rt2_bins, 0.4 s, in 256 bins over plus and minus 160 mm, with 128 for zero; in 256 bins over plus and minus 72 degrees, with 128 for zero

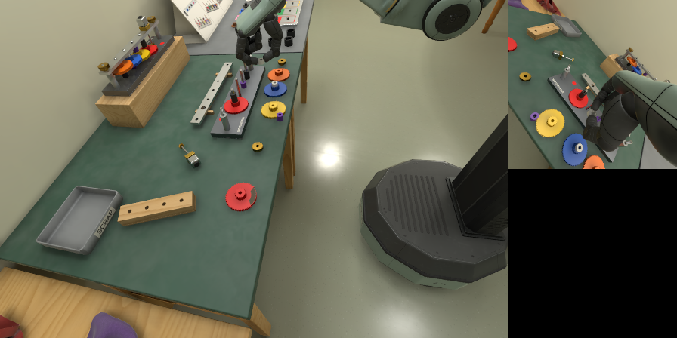R 684 34 946, 0 0 -100, 94 34 0, 4, tips 22 39 129, 24 70 131, 8 53 78, -13 51 69. Base. Camera 521 663 1310, 24 -58 -78, -97 -20 -15

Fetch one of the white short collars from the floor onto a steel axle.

0 128 128 128 128 128 128 255 128 128 128 128 128 128 128 128 128 128 128 128 179 128 128
